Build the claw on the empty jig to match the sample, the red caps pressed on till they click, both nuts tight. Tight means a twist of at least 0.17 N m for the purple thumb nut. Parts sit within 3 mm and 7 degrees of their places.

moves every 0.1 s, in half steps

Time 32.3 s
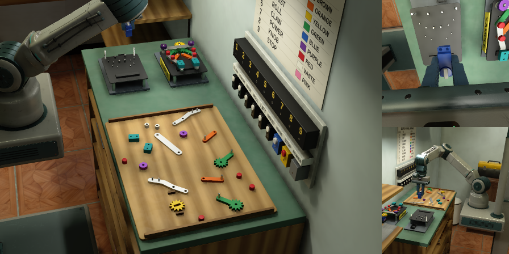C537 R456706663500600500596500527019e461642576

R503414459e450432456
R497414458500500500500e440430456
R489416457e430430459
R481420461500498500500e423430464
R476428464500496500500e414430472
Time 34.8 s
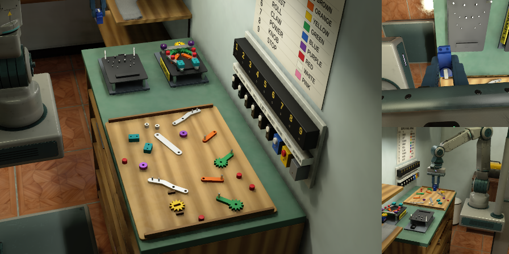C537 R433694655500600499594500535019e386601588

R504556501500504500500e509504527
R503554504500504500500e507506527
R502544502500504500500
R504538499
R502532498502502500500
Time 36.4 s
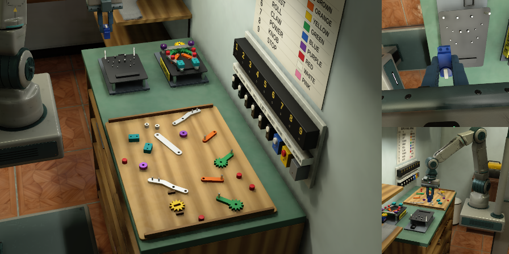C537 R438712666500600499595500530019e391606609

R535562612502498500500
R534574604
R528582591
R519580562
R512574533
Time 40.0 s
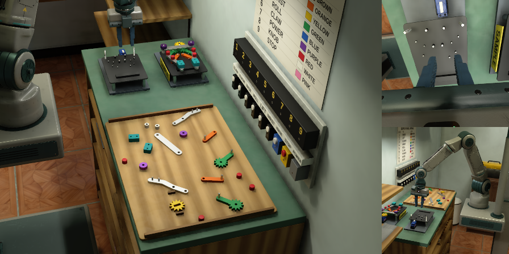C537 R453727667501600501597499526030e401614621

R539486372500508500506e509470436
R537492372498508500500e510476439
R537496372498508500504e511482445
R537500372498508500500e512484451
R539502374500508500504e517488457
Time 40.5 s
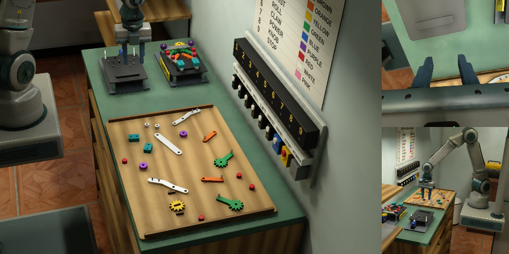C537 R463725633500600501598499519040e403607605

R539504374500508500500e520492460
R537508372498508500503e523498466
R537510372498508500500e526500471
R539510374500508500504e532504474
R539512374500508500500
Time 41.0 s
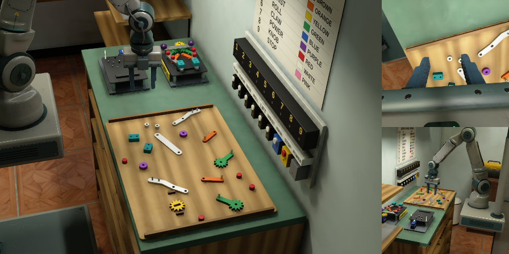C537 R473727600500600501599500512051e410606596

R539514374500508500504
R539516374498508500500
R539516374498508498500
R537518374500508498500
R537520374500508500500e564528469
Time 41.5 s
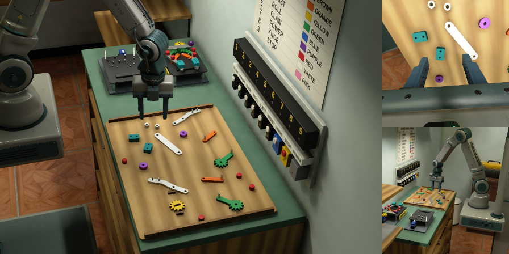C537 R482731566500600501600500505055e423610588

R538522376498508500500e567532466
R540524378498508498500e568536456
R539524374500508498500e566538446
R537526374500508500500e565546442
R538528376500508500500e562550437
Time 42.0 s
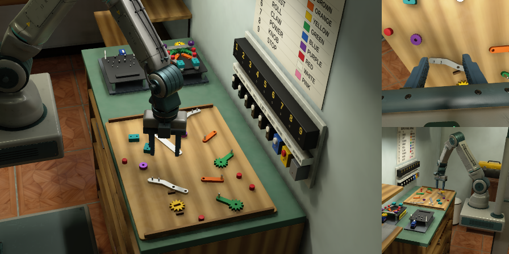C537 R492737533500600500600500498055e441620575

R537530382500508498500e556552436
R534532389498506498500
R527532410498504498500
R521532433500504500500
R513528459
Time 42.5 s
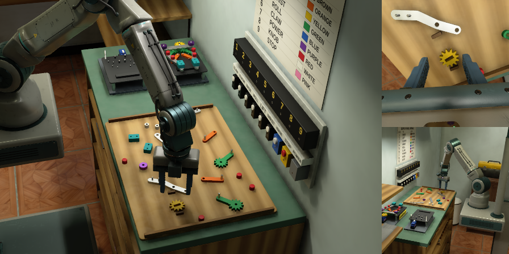C537 R499746507500600501600500492055e453634560

R505526481
R501518496498500498500
R500508502
hold
hold
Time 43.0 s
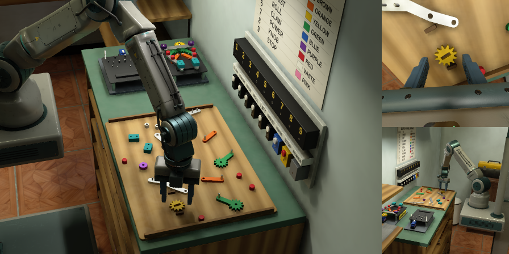C537 R500750505500600500600500492055e455636558

hold
R502512502
R502524502
R502528502
R500520500
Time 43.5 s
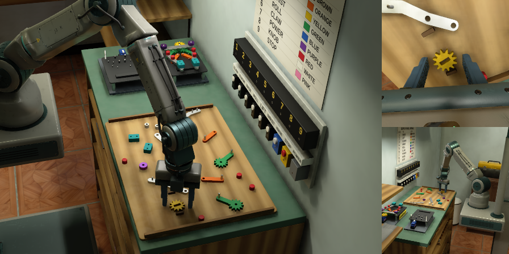C537 R500754505500600500600500492055e456638557

R498510500
hold
hold
R500500498500500500473
hold
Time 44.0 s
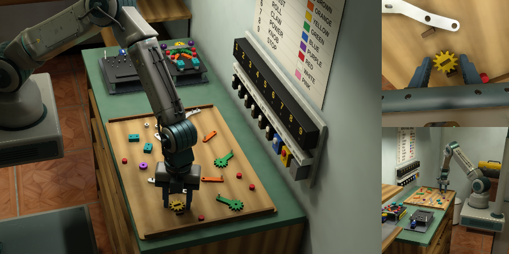C537 R500755505500600500600500492039e457639556

R500500500
hold
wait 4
R500486500
R499472504
R491460528500494500500e480468528
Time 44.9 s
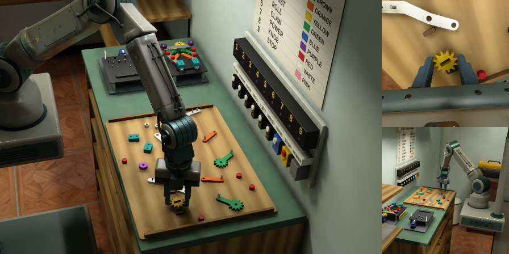C537 R500751506501600500600499492039e456637557

R483456558500488500500e471454544
R475454590500480500500e457442558
R466458611500474500500e448438564
R462464622500472502500e442440565
R461468626500472502500e439446561
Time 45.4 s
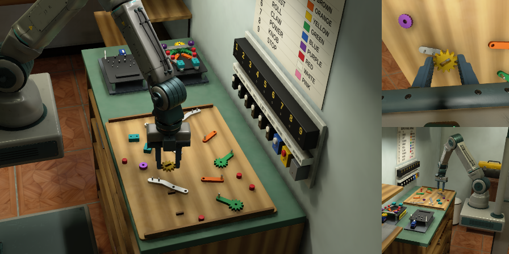C537 R493741532501600499599499513039e444623572

R461474626502472502500e438452555
R461478628502472500500e438458551
R461480628500472500500e437464547
R461480628500470502500e438468543
R461482626500470502500e442472538
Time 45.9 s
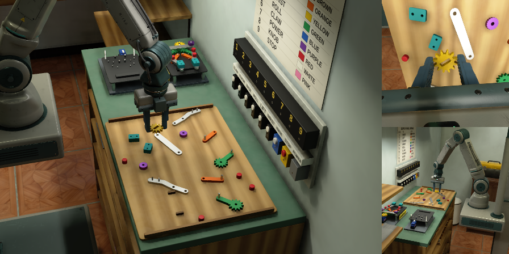C537 R483735566501600500592500538039e428612585

R461484626502472500500e443476534
R461484626502472500500
R461484626500470502500
R463486628500470502500
R461488628500472500500
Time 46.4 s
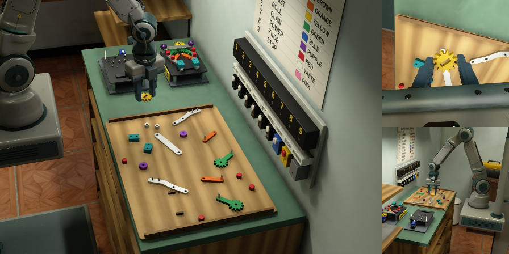C537 R473731599500600500579500561039e415607593

R461488628500472500500
R461488626502472500500
R463490628502472500500e478504538
R461490628500470500500
R461492630500470502500
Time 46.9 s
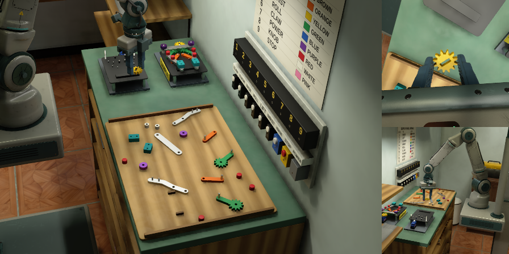C537 R463728634501600500561500580039e408607602

R463494628502472502500
R463494626502472500500
R461496628500470500500
R461498628500470500500e494526560
R465500626502472500500e492528562
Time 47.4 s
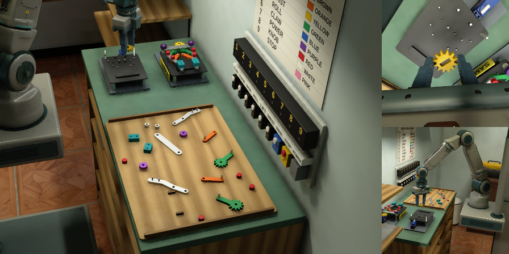C537 R454727667500600500538500593039e407612616

R465502618502474500500
R469504603500478500500
R477510577500482500500
R485514553502488500500
R493516528502494500500
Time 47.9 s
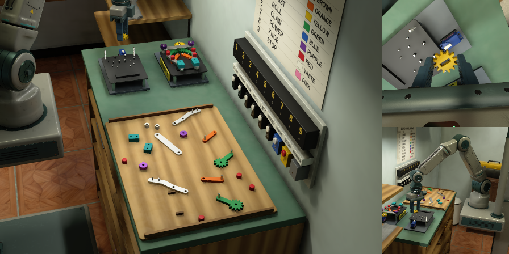C537 R447730689500600500522500598039e407619628

R498518511
R500512500
R500506498
hold
hold
R500518500500498500500
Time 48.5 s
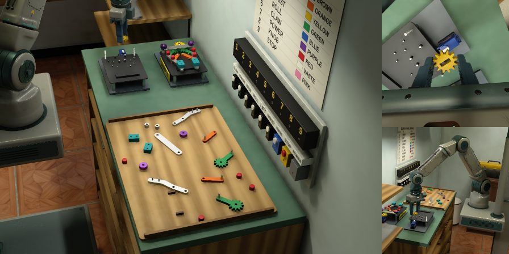C537 R447732689500600500522499598039e407621630

R500536500
R500548500500498500500
R500546500
R500534498500498500500
R500520500
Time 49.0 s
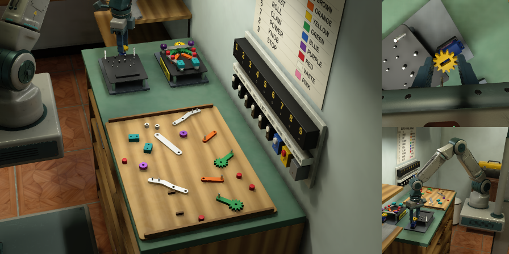C537 R447742689500600500520500598039e410625634

R500512500
R500510500
R500506500
hold
hold
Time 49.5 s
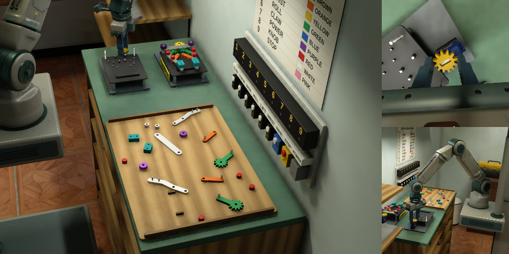C537 R447744690500600500520500598039e411626635

R500500500500500500514
R500500500500500500509
R500498498
R500488498
R503472495500502500500e488488490
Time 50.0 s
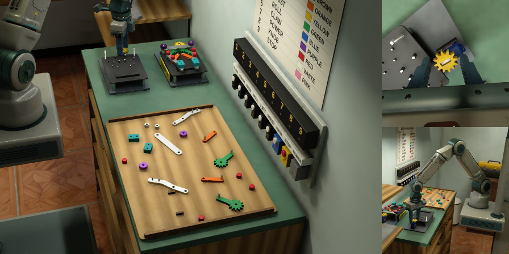C537 R447743689500600500520500598048e410626634

R517454479500510500500
R531444456500518500500
R553450428500530500500
R567462407500538500497
R574476396500542500507
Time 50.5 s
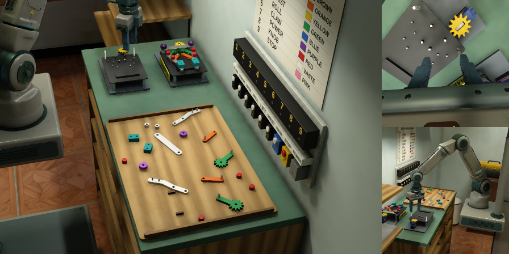C537 R457732676501600501539499592045e410618624

R575484394500544500495e515482459
R577490393500546500500e519488468
R578494395500546500492e524492472
R577500393500544500500
R577502393498544500496
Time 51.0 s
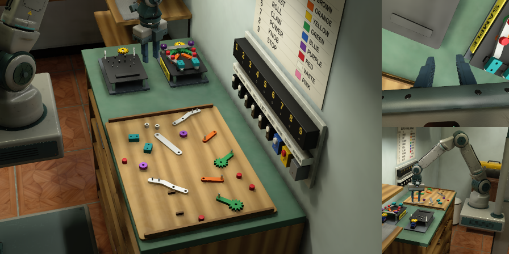C537 R477729647501600501572499569034e416615614

R577504393498544500500
R575506394500544500496
R575508394500544500500
R577510393500546500496e546520486
R578512395500544500500
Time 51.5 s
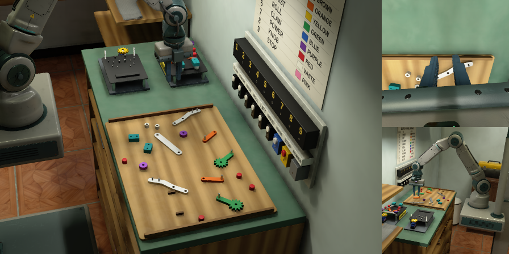C537 R496731619500600500594500534022e427618608

R578514395500544498500
R577514393500544498500
R575516394500544500500
R576518396500544500500e565546479
R578522395500544500500
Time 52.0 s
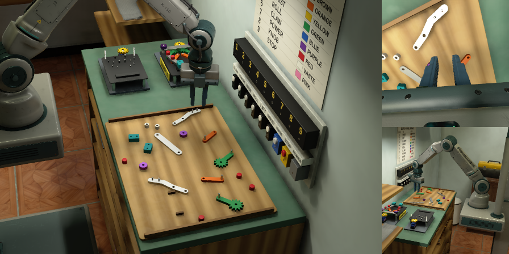C537 R516735591500600501600500495022e443627602

R576524398500544500500
R576526396500544500500
R569528403500542498500
R562530414500536498500
R548530435500528498500
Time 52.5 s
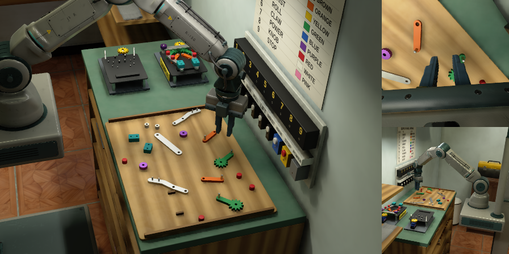C537 R534742565500600501591500458022e460643591

R533530454500518500500
R516526477500510500500e519532493
R507522491
R502514500
hold
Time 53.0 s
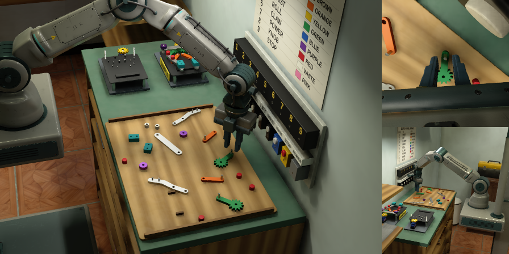C537 R539749559500600501587500450022e465651588

R500500500
hold
hold
hold
R500504500
R500508500
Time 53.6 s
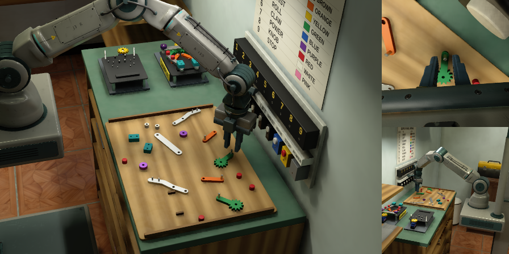C537 R539749559500600500587500450022e465651588

R500520500
R500526500
R500520500
hold
hold
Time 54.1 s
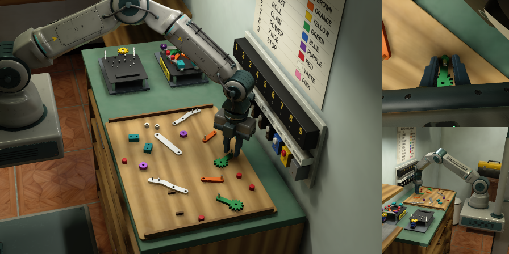C537 R539753559500600501587500450022e466653588

R498500502498498500477
hold
R500500500500500498500
hold
hold
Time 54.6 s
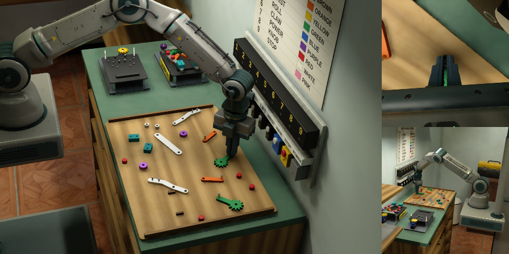C537 R539753559501600500587499450004e466652588

hold
R500488502
R497474505500502500500
R482460523500510500500
R464456549500518500500
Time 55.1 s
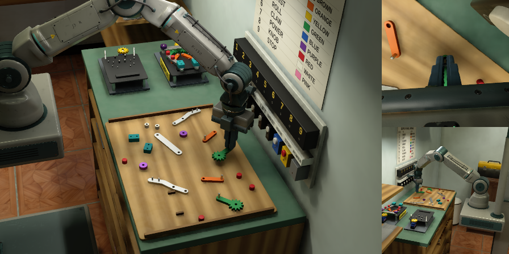C537 R536747562501600500584499446004e464649590

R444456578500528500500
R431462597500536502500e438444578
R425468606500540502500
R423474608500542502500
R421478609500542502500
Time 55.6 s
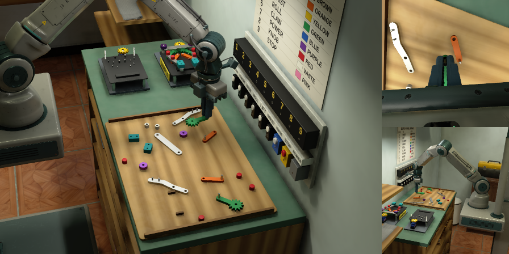C537 R519739588501600500562499421004e448634608

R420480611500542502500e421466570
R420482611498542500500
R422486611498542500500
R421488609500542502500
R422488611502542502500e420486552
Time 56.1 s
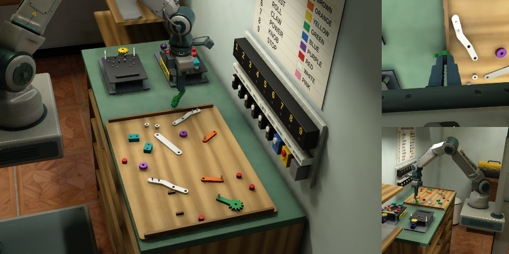C537 R498735618501600500528499404004e427627624

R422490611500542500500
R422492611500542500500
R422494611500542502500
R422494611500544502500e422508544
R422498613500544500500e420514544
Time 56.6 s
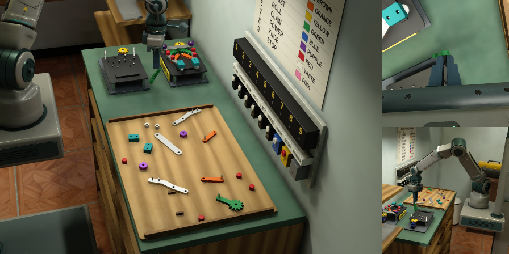C537 R478733647500600499489499401004e406626637

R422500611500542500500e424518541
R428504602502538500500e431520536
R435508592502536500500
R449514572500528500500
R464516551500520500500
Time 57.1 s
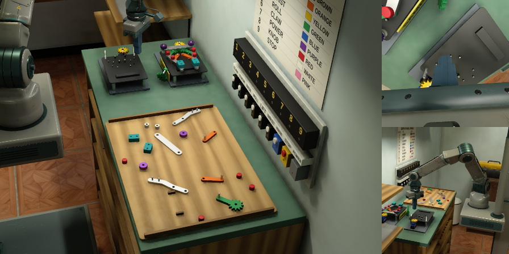C537 R461735671501600499460499408000e389631646

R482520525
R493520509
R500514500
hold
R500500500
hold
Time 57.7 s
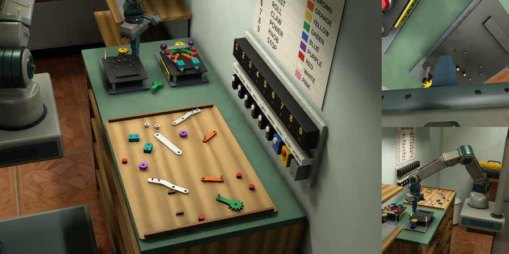C537 R460738673501600500457500410000e388634648

R500498500500502500500
R500488500
R503478495500506500514
R516476475500532500507
R528482451500562500507e502502502
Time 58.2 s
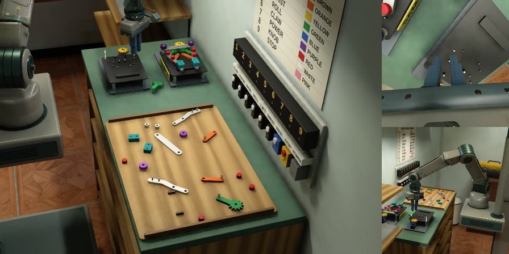C537 R461735672501600499449500414012e388633647

R539494430500588500500e508512511
R543504422500604500517e517520515
R549514417500610500500e528528520
R549522417500608500500e534534521
R542528426500598500500e538536522
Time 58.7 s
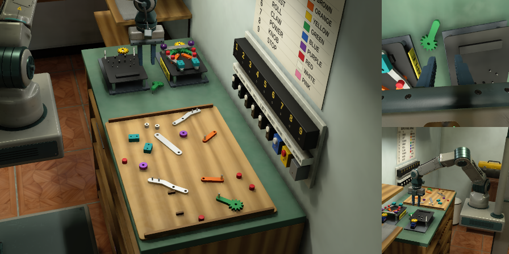C537 R472736651500600500401500487030e393638651

R534532439500580500500e536534520
R520528462500550500500e525526514
R509522484500522500500
R503510495500506498500
hold
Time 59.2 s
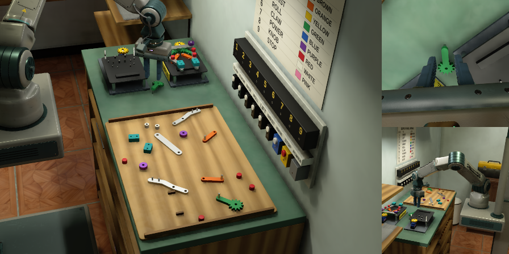C537 R477743643500600500404500528030e399644654

R500500500
hold
R500500500502500500497
R500500498508500499496
R499502496517500495500
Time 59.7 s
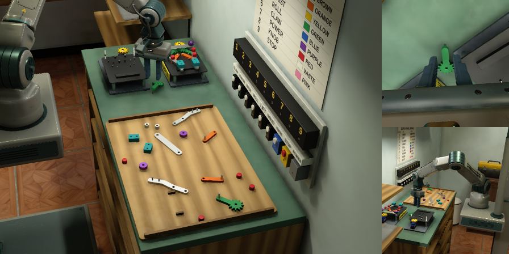C537 R477743642501600502404500528026e399643653

R500504498531500493497
R498504498543500489500
R500502498550502485500e543446442
R500502498554502485500
R500500500554502485500
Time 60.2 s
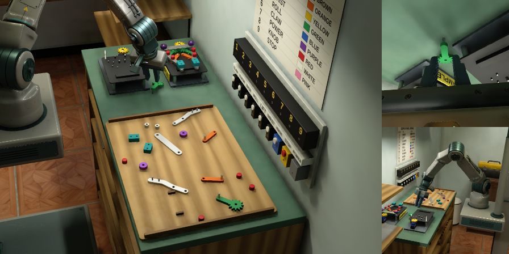C537 R477744642511591539404500528023e408631641

R502500498552502485500e566500469
R500500498550500485500
R500502500546500484500
R502502498536500488500
R501504496523500492500
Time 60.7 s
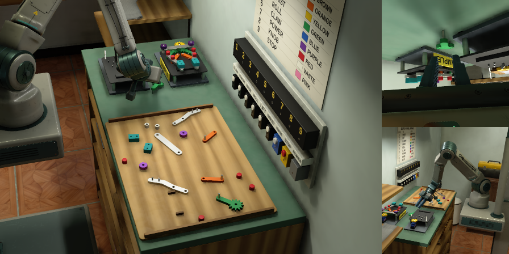C537 R477744642523566572404501529023e425634635

R500514500512500498500
R499526506
R501534508502500500500
R502536510e516538520
R503532508e511534518
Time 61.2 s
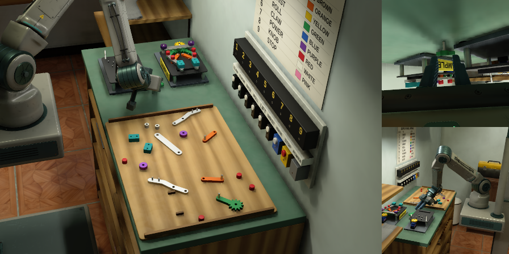C537 R477751643524561576404500530023e432642637

R501526506
R500514502
R500504500500500500497
R500500500500500500496
hold
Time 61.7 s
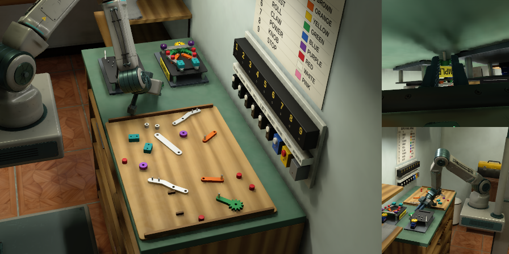C537 R477754644523561576404500529019e433646639

R502500500500500500497
hold
R500500498500500500497
hold
R500500500500500500497
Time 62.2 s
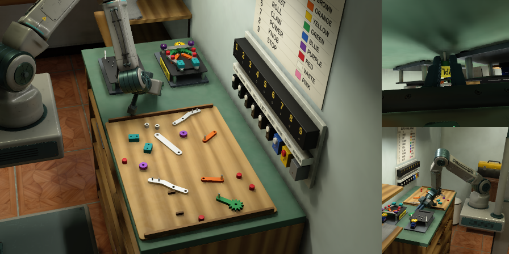C537 R477754644523561576404500529013e433646639

hold
hold
R500500500500500500496
R500500500500500500508
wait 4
R500488500
R500474500
R500454500
R498444500498500500500e464448482
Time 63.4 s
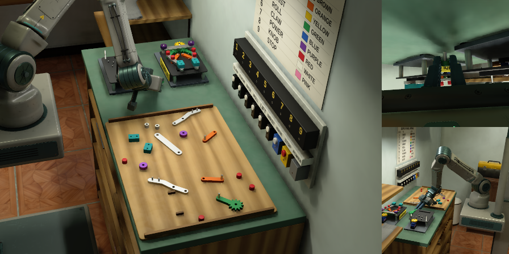C537 R478749644523561576404500529013e430641637

R498444500487500504500e442438483
R498450500473498509500e426434482
R500460498460498513500e416438484
R499468496452500514500e417450490
R500472498448500515500e423468501
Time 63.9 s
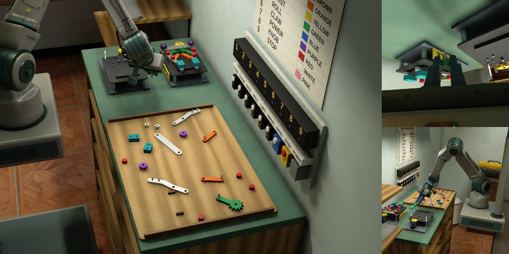C537 R477737643517580557404499528013e412625633

R500474498447498513500e432490516
R501474496447498513500e441512534
R501474496448500515500e452532551
R499470496450500515500e461542555
R499470496455500512500e470544550
